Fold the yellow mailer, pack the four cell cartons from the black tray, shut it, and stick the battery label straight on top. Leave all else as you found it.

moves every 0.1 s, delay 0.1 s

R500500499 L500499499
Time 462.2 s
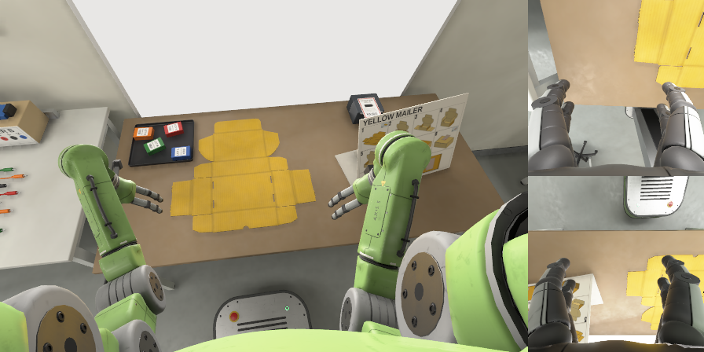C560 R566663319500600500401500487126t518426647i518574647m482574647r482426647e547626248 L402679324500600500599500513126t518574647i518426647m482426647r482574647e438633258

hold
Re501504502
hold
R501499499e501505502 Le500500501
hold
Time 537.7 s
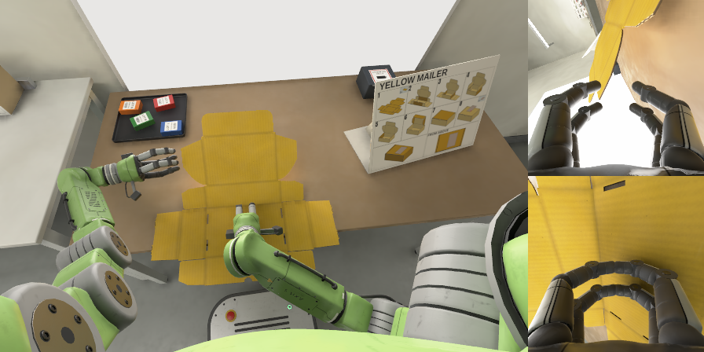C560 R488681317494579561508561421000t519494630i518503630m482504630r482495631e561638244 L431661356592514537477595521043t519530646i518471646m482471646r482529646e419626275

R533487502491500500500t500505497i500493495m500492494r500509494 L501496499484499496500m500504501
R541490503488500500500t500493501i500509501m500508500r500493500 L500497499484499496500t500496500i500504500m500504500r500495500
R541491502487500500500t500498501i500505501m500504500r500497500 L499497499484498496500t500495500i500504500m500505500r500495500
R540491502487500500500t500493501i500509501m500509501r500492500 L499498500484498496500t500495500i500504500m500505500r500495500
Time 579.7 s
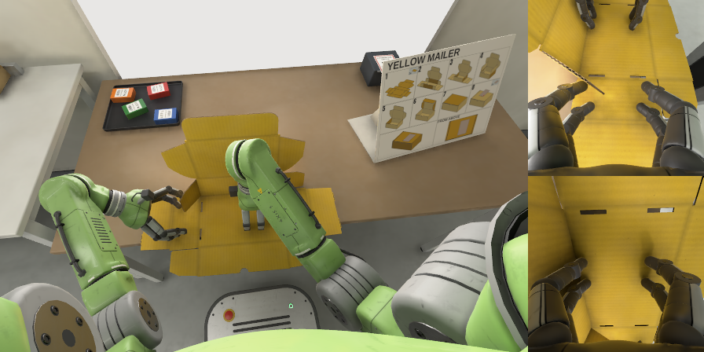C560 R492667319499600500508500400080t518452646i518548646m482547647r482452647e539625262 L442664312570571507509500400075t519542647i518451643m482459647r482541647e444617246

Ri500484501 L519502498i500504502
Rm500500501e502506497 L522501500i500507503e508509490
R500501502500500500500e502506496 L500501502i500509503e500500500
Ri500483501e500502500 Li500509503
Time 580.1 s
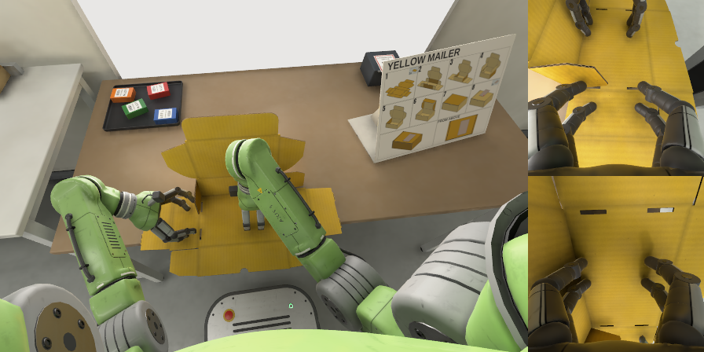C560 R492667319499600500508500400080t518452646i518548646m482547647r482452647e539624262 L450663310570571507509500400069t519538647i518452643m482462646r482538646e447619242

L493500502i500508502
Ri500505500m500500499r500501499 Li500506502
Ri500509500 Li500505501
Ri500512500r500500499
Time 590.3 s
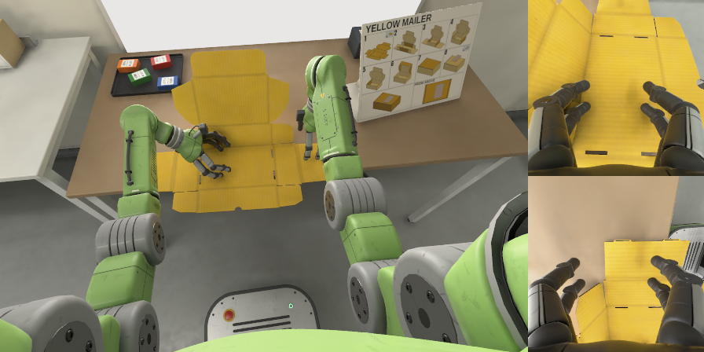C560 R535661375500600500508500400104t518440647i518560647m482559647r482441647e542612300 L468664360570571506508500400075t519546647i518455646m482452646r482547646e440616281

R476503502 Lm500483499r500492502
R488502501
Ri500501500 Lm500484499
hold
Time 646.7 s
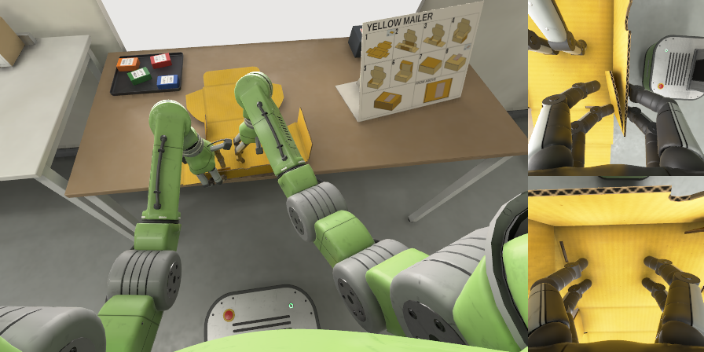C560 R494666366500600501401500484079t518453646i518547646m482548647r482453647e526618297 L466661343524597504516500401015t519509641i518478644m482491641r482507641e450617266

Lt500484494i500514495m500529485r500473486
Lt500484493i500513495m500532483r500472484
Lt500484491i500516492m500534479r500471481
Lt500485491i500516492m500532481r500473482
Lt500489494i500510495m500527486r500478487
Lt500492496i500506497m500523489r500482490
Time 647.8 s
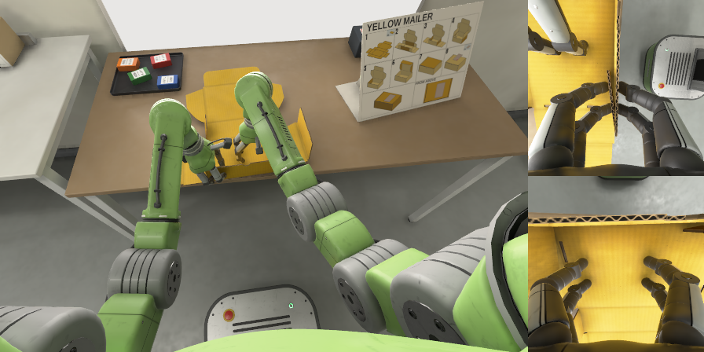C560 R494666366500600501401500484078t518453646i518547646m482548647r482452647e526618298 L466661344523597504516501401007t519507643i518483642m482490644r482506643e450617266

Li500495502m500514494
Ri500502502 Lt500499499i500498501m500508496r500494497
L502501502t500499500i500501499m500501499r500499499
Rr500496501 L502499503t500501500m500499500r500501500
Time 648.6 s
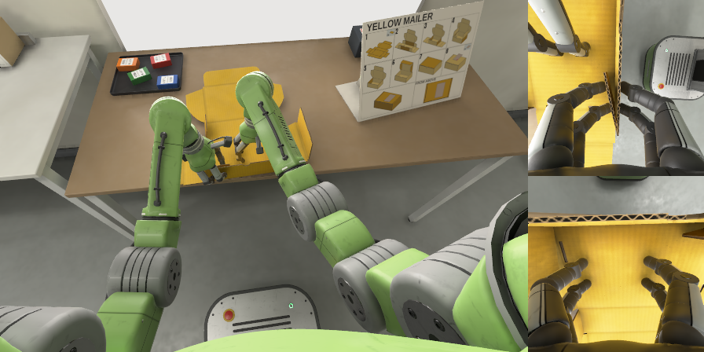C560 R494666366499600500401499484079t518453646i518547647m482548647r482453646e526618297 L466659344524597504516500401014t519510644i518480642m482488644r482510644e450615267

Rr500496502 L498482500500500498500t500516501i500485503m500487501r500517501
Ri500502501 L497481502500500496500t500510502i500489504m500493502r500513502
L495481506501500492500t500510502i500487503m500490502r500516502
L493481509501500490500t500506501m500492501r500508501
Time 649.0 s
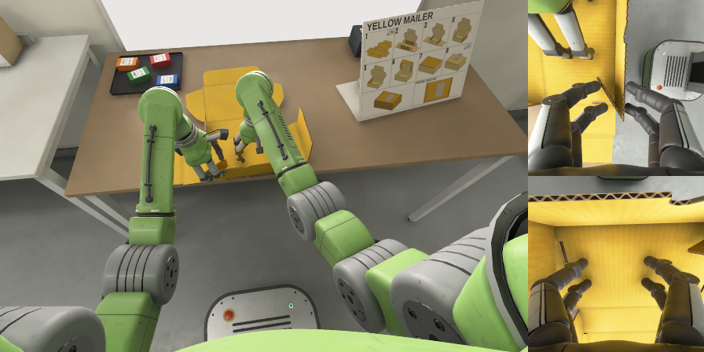C560 R494666366500600501401500484079t518453646i518548647m482548647r482453647e526618297 L465650344529596505516500401039t519523645i518467646m482479646r482523646e448612268

Rr500495501 L492481511501500489500t500511501i500490500m500488501r500511500
L493483514502500488500t500506501i500495500m500494500r500504500
L493489520501499487500t500508500i500492500m500491500r500507500
L493494525500497487500i500495500m500495500r500504500
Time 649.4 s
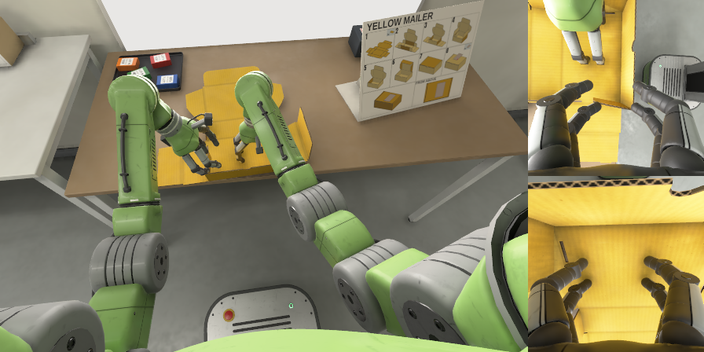C560 R494666366500600501401500484079t518453646i518548647m482548647r482453647e526618297 L463643348543590507516500401057t519532647i518459647m482469647r482533646e445609271

L492495527500497487500t500509500i500491500m500490500r500509500
Rr500494501 L492495528500497487500t500504500i500495500m500495500r500504500
L492495528501497488500t500508500i500491500m500491500r500508500
L492497530500496487500t500505500i500495500m500495500r500505500
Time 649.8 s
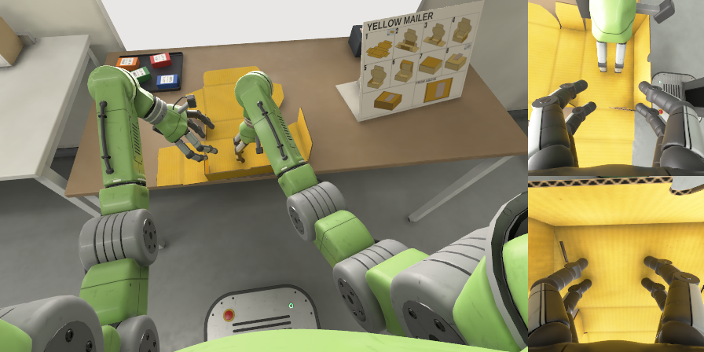C560 R494666366500600501401500484079t518453646i518548647m482548647r482453647e526618297 L460640360561579509520496402074t519540647i518450647m482460647r482540647e439605283

L492501535499495485500t500509500i500491500m500491500r500509500
L491504540499494484500t500504500i500496500m500495500r500505500
Re501504498 L491505542499493484500t500505500i500495500m500494500r500506500e482494532
Rr500494500 L495507539499493487500t500504500m500496500r500504500
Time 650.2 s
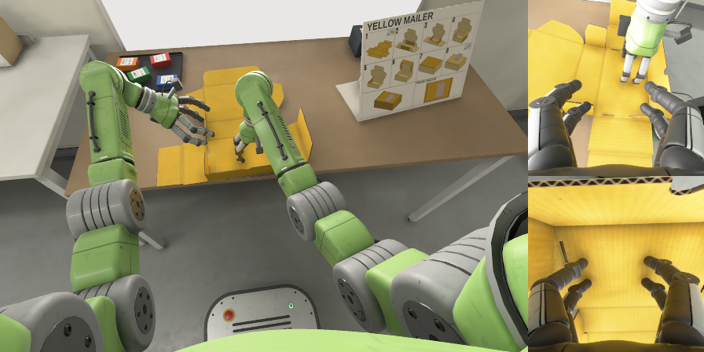C560 R494666366500600501401500484079t518453646i518548647m482548647r482453647e526618297 L457639373574566511524490403090t519548647i518442647m482452647r482548647e433602293

L505514533498494491500i500499500
L511519524498496496500i500502500r500502500
L509521514i500504500
L504520507i500504500
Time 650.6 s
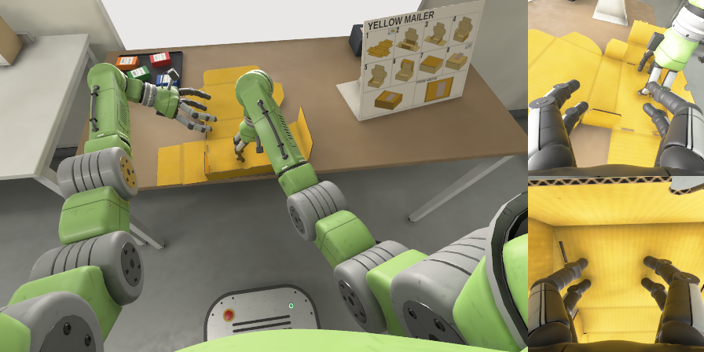C560 R494665366499600501401499484078t518453646i518547647m482547647r482452646e526617297 L458644387582555515528482406095t519552647i518441647m482449647r482552647e429597306

Ri500503501 L501520504i500504500
L500517503500499500500i500504500
Rr500495501 L500510502
hold
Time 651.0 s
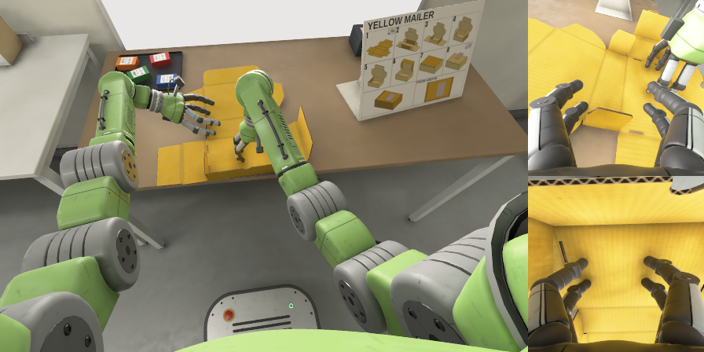C560 R494665366499600501401499484079t518453646i518547647m482547647r482452646e526617297 L458650388582555515529483406090t519552647i518446647m482449647r482552647e428597308

hold
hold
L505503497500500501500
L507504494t500501500m500498500r500501500
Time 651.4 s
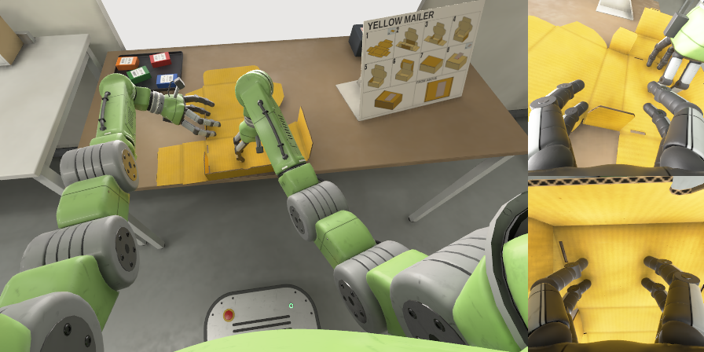C560 R494665366499600501401499484079t518453646i518547646m482548647r482452646e526617297 L458651388582555516530483406089t519552647i518447647m482449647r482552647e428597308

L506498492498500497500
Rr500495502 L502490492497500493500t500502500i500499500m500498500r500502500
Ri500503501 L500488491496500492500
L501489491496500491500m500499500
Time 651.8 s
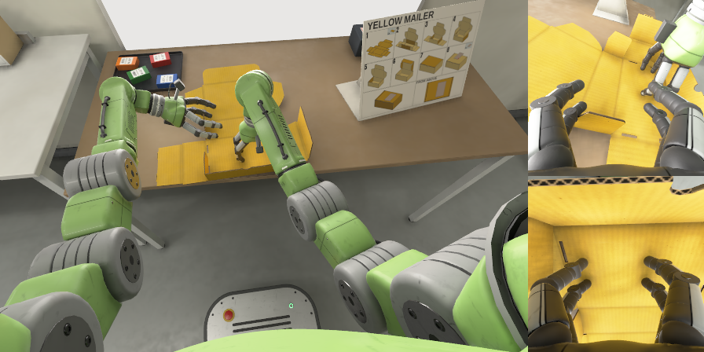C560 R494665366499600501401500484079t518453646i518548647m482548647r482452646e526617297 L460649385585551515529479407091t519554647i518447647m482446647r482553647e429600305

L502490490498500491500
L501492489500500491500
L501493489501500491500
L500494488501500490500m500502500
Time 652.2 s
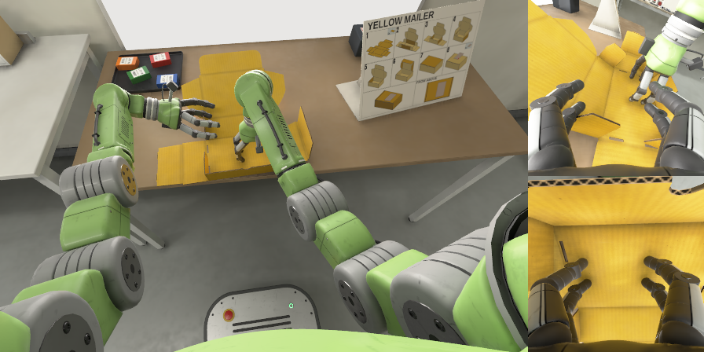C560 R494665366500600501401500484079t518453646i518548647m482548647r482452647e526617297 L460644380591539514526474407092t519554647i518446647m482444647r482554647e428601301

L500495488502500490500
Ri500504501 L500497487503501490500m500503500
Rr500494501 L501498486504501490500m500503500
L501498486505501489500t500498500i500501500m500501500r500498500
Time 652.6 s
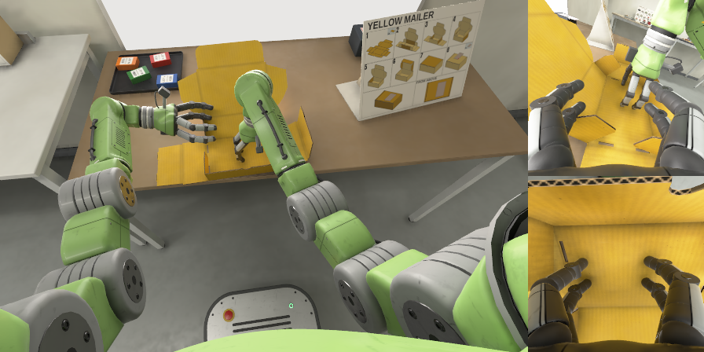C560 R494665366500600501401500484079t518453646i518548647m482548647r482452647e526617297 L460641374596525516522475406092t519554647i518446647m482445646r482554647e427605296

Rr500494500 L500501484507502488500t500494500i500508500m500510501r500492500
Re502504498 L499504481510502487500t500485500i500520500m500522501r500479500e499517488
L500506481511501488500t500475498i500536495m500539496r500464495
L502507483510500490500t500463491i500550484m500552484r500450484
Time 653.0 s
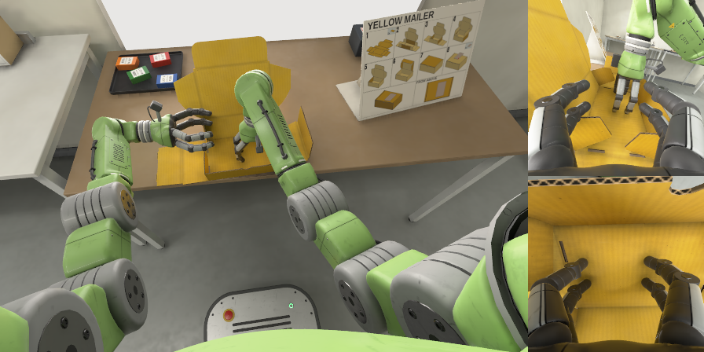C560 R494665366499600501401500484079t518453646i518547647m482548647r482452646e526617297 L460641367598506516517485403056t519538646i518466646m482464647r482533646e427611291

L502505490t500509500i500486500m500487500r500514500
L501503497502500498500m500466504
L501501501m500460505r500535506
Rr500495501 Lm500486499
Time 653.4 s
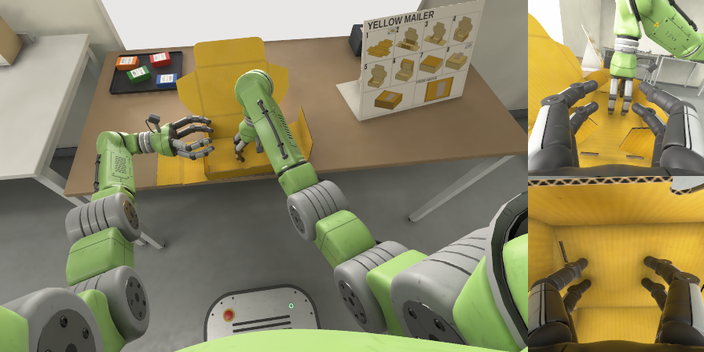C560 R494665366499600501401499484079t518453646i518547647m482548647r482452646e526617297 L460642364599501517517490402067t519543647i518460647m482458647r482539647e427613289

Lm500499500
hold
Rm500500499
L501499502499499501500m500501500
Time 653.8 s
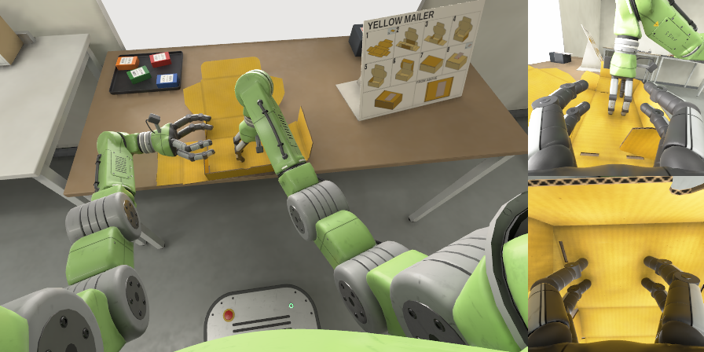C560 R494665366499600501401499484079t518453646i518547647m482548647r482452646e526617297 L460642364599501516516490402078t519547646i518453646m482452647r482547647e427613289

L500492507498498505500
Rm500500501 L500486514498496510500t500501500r500501500
L501488521498495513500m500499500
L502494526498495513500t500501500i500499500r500501500
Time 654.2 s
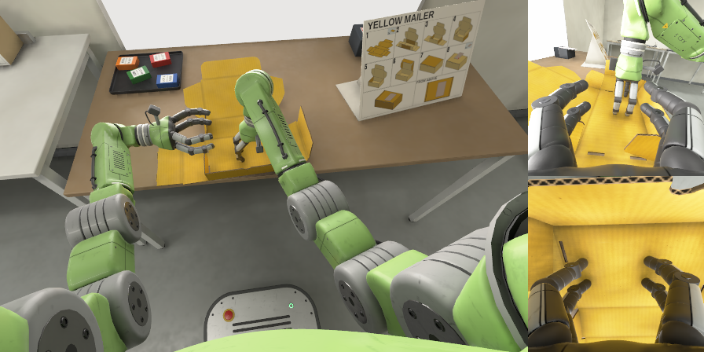C560 R494665366499600501401500484079t518453646i518547647m482548646r482452646e526617297 L460639368597511520521489403079t519548646i518452646m482452647r482548647e428612288

L502496528498495513500r500501500
L503499526498495513500i500499500
L507507522498495511500
L511514519498496509500
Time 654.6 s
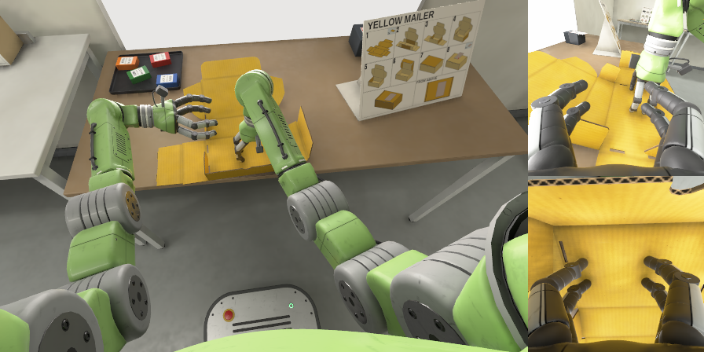C560 R494665366499600501401499484079t518453646i518547647m482548647r482452646e526617297 L461639380592530526530491405081t519548646i518452646m482452647r482548647e430608293

L513518517498496509500
L512519516499496508500
Ri500505501 L507520514499497505500
L502521511
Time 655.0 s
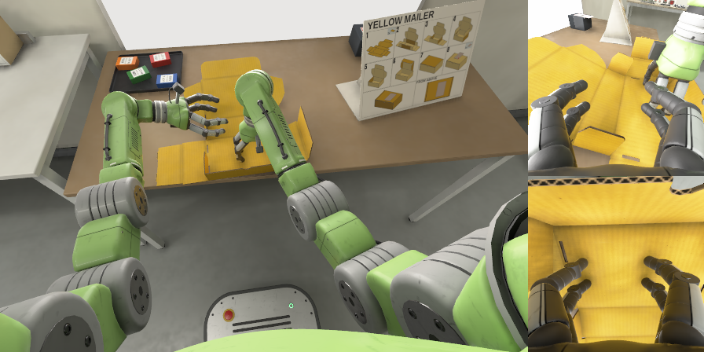C560 R494665366499600501401499484079t518453646i518548647m482548647r482452646e526617297 L465646386587539529535493406081t519548646i518452646m482452647r482549647e432608295

Ri500505500 L500521509
Rm500500499 L499521507500500501500
L500514502
Rr500495502 L501506495500499500500i500501500m500501500r500499500
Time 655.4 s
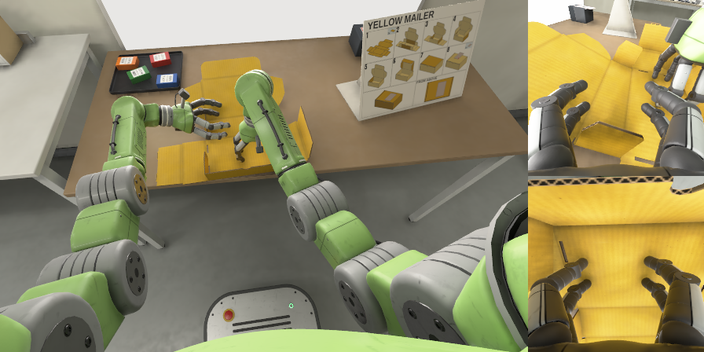C560 R494665366500600501401500484079t518453646i518548646m482548646r482452646e526617297 L465654389587540529535492407081t519548646i518452646m482452647r482549647e431606300

L501498493501498497500
Rm500500501 L501494494501497493500
Ri500504501 L501491495501497490500t500495500i500507500m500506500r500493500
L501491495501497490500t500498500i500502500m500500499r500498500
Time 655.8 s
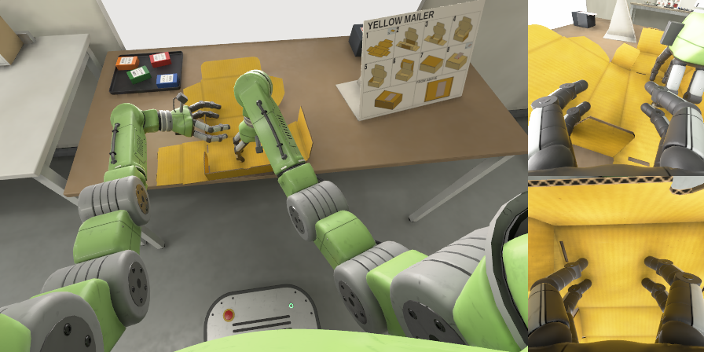C560 R494665366500600501401501484079t518453646i518548646m482548646r482453647e526617297 L465652387588534532537491408080t519548647i518452646m482452647r482548647e432610297

L502490493501497491500t500495500i500508500m500508500r500493500
Ri500504501 L502491491501498492500t500490500i500515499m500516499r500485499
L502491491500498492500t500486499i500521498m500523498r500479498
Rr500494500 L502493491500498493500t500503500i500494500m500497500r500505500
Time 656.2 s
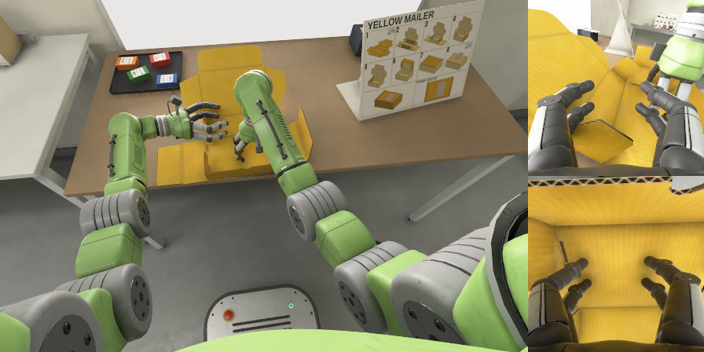C560 R494665366500600501401500484079t518453646i518548646m482548647r482453647e526617297 L465648384590522536539488409058t519539647i518465646m482462646r482536646e432613291

Ri500504501 L502496494500499495500i500487501m500488501
L501500498m500484501
Lm500491500
hold
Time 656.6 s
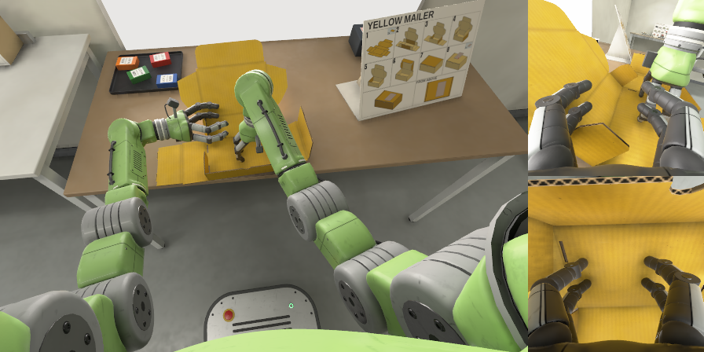C560 R494665366500600501401500484079t518453646i518548646m482547647r482452646e526617297 L466646382591517537540486409071t519544647i518457647m482453647r482543647e433615288

hold
Lm500501500
L501500500m500502500
Ri500504502 L501498495500501498500m500503500
L501496490500502496500m500504500
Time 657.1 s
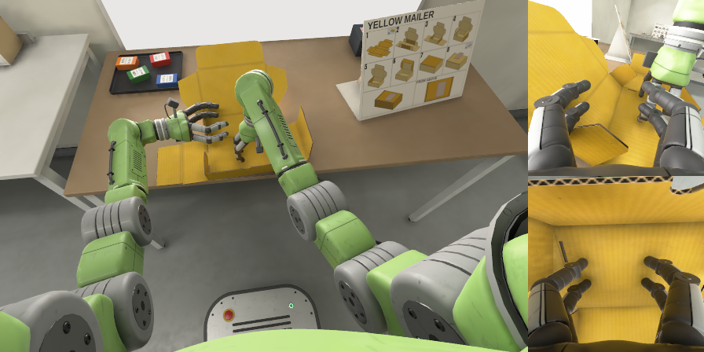C560 R494665366499600501401500484079t518453646i518548646m482547647r482452646e526617297 L466646382591517537540486409072t519544647i518456647m482451646r482544646e433615288

L501495488501503495500m500505500
L501496488501503494500t500499500i500501500m500502501r500499500
L500497489501504495500t500495500i500507500m500506501r500493500
Rr500495501 L499499489501505496500t500499500i500501500m500504500r500499500
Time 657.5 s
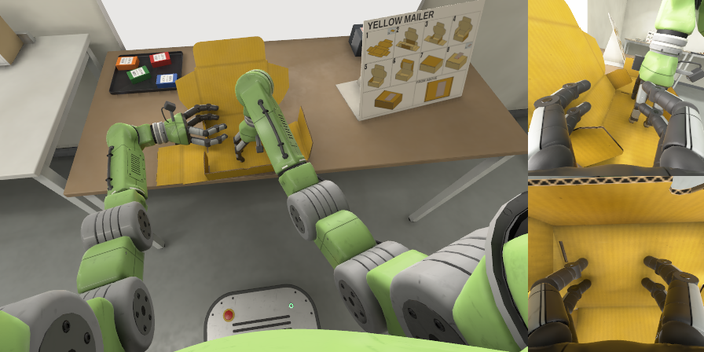C560 R494665366499600501401499484079t518453646i518547647m482548647r482452646e526617297 L466643377593511534536485408072t519544647i518456647m482453646r482544646e432616286

Ri500505500 L499500489502505497500t500497500i500504500m500506500r500496500
L500501488502506497500t500499500i500499500m500502500r500501500
L501503484502507497500m500503500
L501504483503508498500i500499500m500503500r500501500
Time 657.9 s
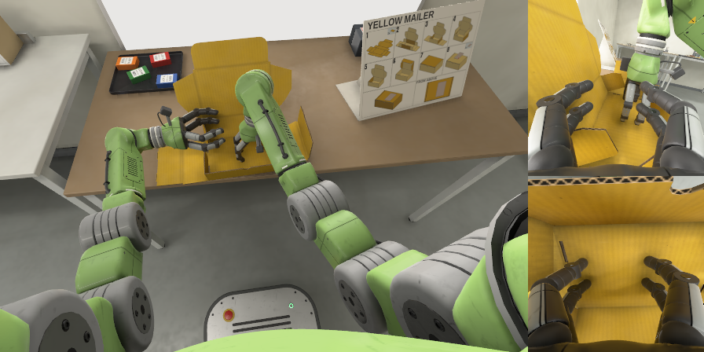C560 R494665366499600501401500484079t518453646i518548647m482548647r482452646e526617297 L466642371596505526527487405065t519541647i518459647m482456647r482540646e431617286

L502504488502506499500m500504500
hold
Lm500503500
L501502500499500500500
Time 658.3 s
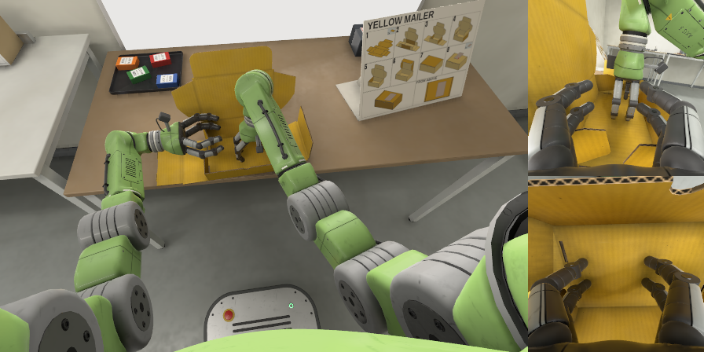C560 R494665366499600501401500484079t518453646i518548647m482548647r482452646e526617297 L466643367598503520521490403066t519541647i518459647m482459646r482541646e431617286

hold
hold
Rm500500499 L501503498503501499500
L501505496507502499500
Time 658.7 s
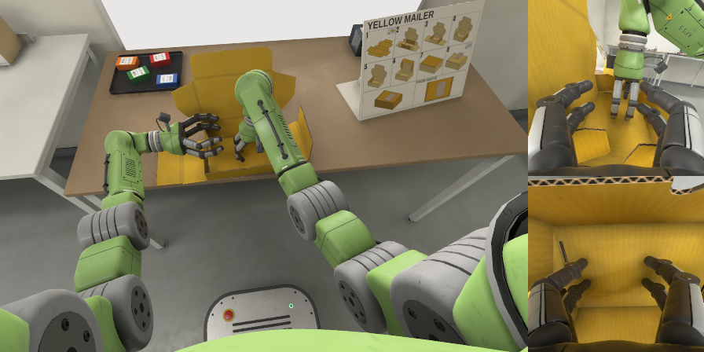C560 R494665366499600501401500484079t518453646i518548647m482548647r482452646e526617297 L466643367598504520521490403066t519541647i518459647m482459646r482541646e431617286

L501506495508502500500
L501506496507502500500
Ri500504501m500500501 L502507497504502500500
L502508498
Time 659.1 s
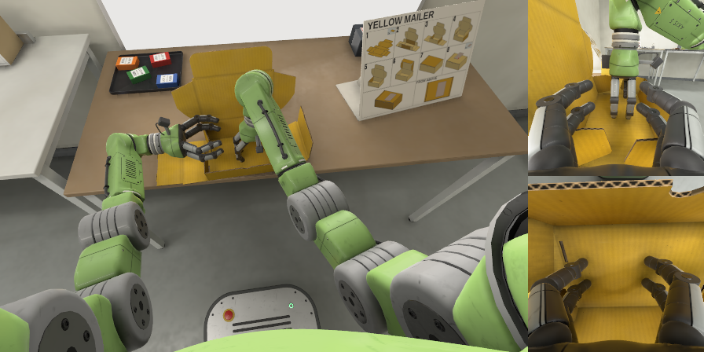C560 R494665366500600501401500484079t518453646i518548646m482548646r482452646e526617297 L466644365598502518518501402066t519541647i518459647m482460646r482540647e431617287

L501509498
L501510497r500503500
Lr500504500
hold
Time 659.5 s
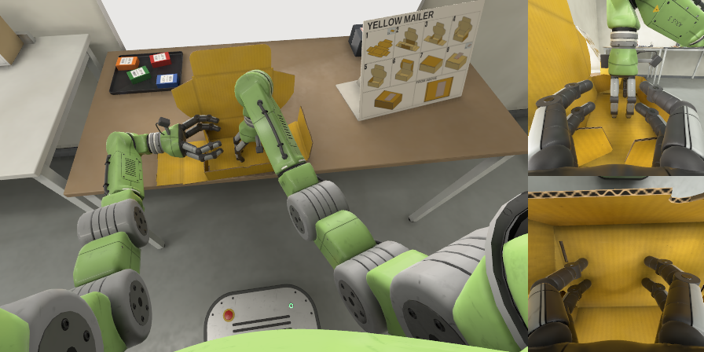C560 R494665366499600501401500484079t518453646i518548646m482548647r482452646e526617297 L466644365599502517517502401066t519541647i518459647m482460646r482538647e430617288

Lm500500501r500505500
hold
Lt500497500i500503500m500503500r500499499
L501509499t500495500i500505500m500505499r500495499
Lt500493500i500507500m500507500r500493500
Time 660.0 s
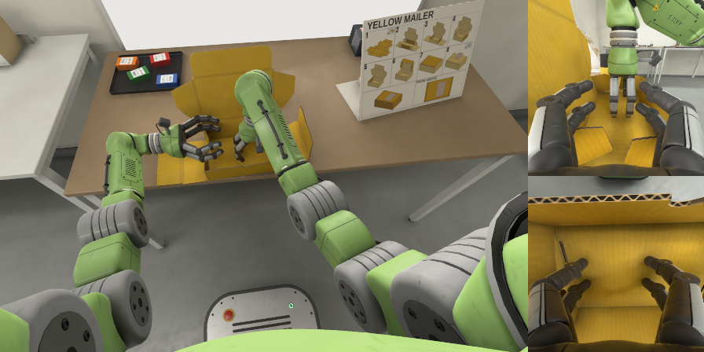C560 R494665366499600501401500484079t518453646i518548646m482548647r482452646e526617297 L465644365599503517517502401061t519538647i518461647m482462647r482536647e430617288

L501510498501500498500t500490500i500511500m500506500r500495500
L501510498t500493500i500507500m500507500r500494500
Rr500494502 L501510498t500491500i500510500m500510500r500495500
L502510498500499499500t500495500i500505500m500511500r500495500
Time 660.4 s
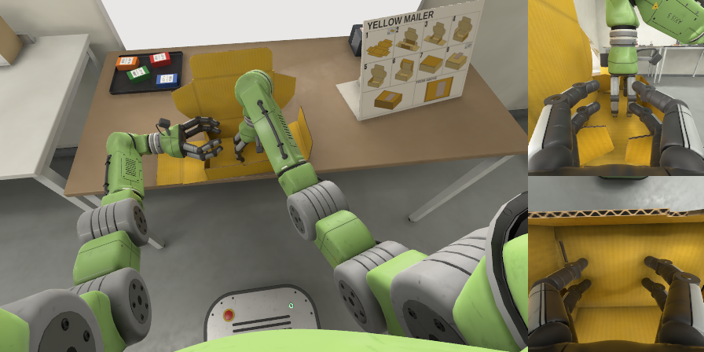C560 R494665366499600501401500484079t518453646i518548646m482548647r482452646e526617297 L465645365599502517517504401043t519529647i518470647m482469647r482527647e430617288

Rm500500499 L502510498t500495500i500505500m500505500r500496500
Rr500494501 Lt500498500r500499500
Rm500500499 Lt500491497i500513496m500512496r500489496
Rm500500501 Lt500482493i500526490m500525490r500477490
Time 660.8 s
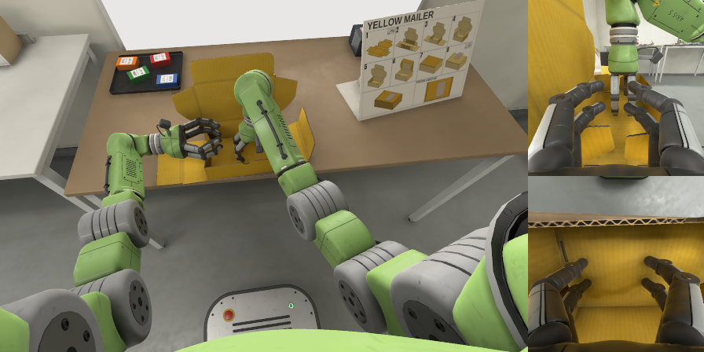C560 R494665366500600501401500484079t518453646i518548647m482547646r482453647e526617298 L466645365598503517517504402031t519523647i518476647m482477647r482520646e430617288

Rm500500501 L501508498t500478491i500531486m500531486r500472486
Rr500494500 Lt500506503i500492504m500491504r500512504
Ri500504501 Lm500482507r500520508
Lm500479506r500523507
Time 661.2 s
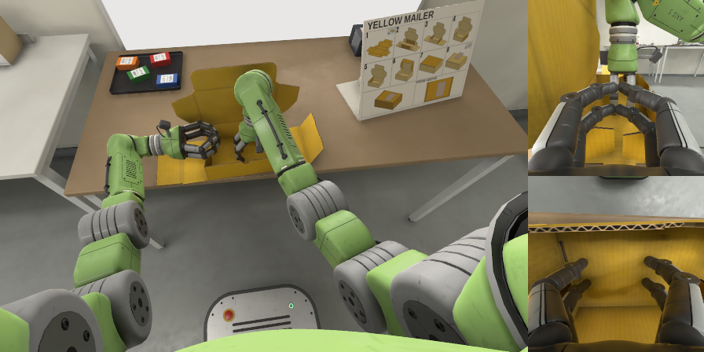C560 R494665366500600501401500484079t518453646i518548647m482548647r482452647e526617297 L465646365598503518517503402006t519513644i518491643m482489644r482510643e430617287

Lm500485503r500517504
Lr500513502
Li500499500r500509501
Lm500498500
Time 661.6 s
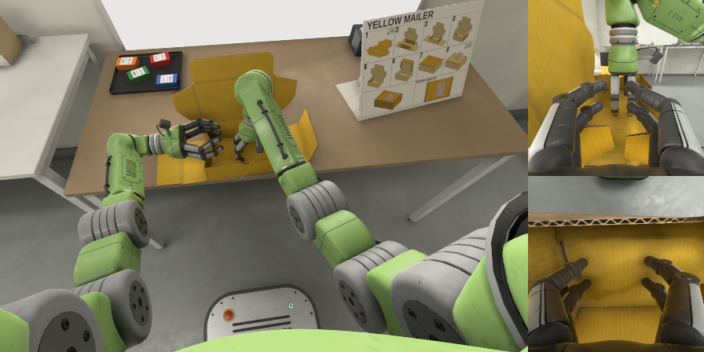C560 R494665366499600501401500484079t518453646i518548647m482548647r482452647e526617297 L466645365598503517517504402025t519521647i518479647m482472648r482526649e430617288

Rr500494500 Lm500501500r500504499
Lm500502500r500503499
L501509497m500503499r500502499
R502512498 L501508496499500498500m500504499r500502499
R502509498 L501508495498500498500m500504499
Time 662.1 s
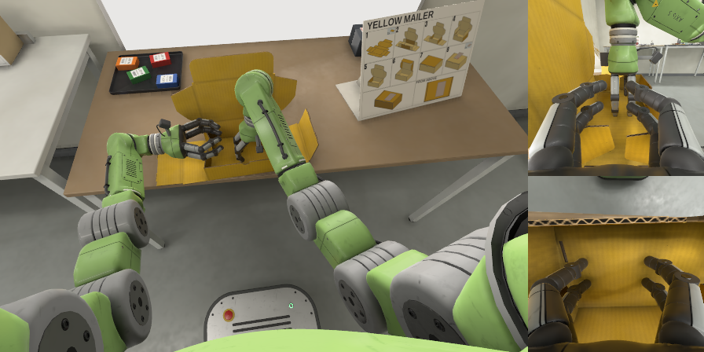C560 R494665366499600501401499484079t518453646i518548647m482548647r482452646e526617297 L466645365598503517517504402025t519521647i518479647m482474648r482525647e430617287

R503503498 L501508495497500498500m500504499r500502500
R504490500 Lm500503499
R503476501500500500500t500498501i500504500m500502500r500494501 L502508496499500498500m500502499
R504465501500500503500i500500499r500501500 Lr500502500
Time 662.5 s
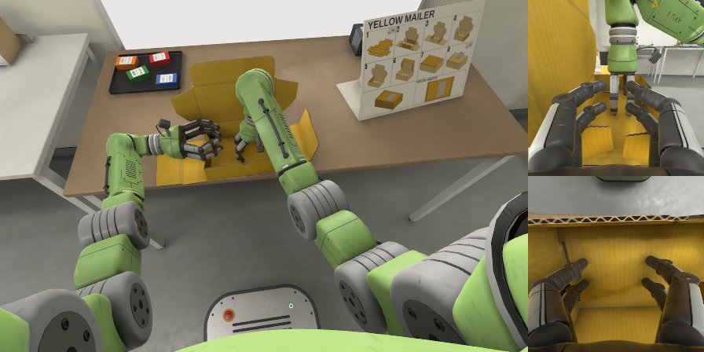C560 R495663365500600499401500484082t518453646i518551648m482548647r482448647e526616296 L466645364598503517517502401025t519521647i518479647m482479646r482523647e430617285

R505464500499500505500t500497500i500500499m500503500 L501507495
R506464500499499506500 Lm500499501r500502500
R508464501498499508500t500495500i500503500m500505500r500498500
R517467502497500511500e516474502 Le500503500
